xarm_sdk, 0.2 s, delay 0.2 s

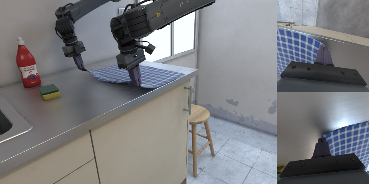R 442 -215 960, -16 -11 -98, -81 -56 20, 3. L 204 124 960, -16 -11 -98, 80 56 -19, 3. Base. Camera 307 815 1203, -14 -91 -38, -98 18 -7
right.set_servo_cartesian([441.5, -215.0, 959.9, 168.7, 0.2, -55.5])
right.set_gripper_position(26)
left.set_servo_cartesian([204.3, 124.2, 959.6, -168.8, 0.1, 125.1])
left.set_gripper_position(27)
base.move(0.0, 0.0, 0.0)

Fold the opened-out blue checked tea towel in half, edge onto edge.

right.set_servo_cartesian([462.3, -200.9, 936.5, 162.1, -0.2, -55.5])
right.set_gripper_position(50)
left.set_servo_cartesian([224.8, 138.4, 935.4, -161.9, -0.1, 125.0])
left.set_gripper_position(54)
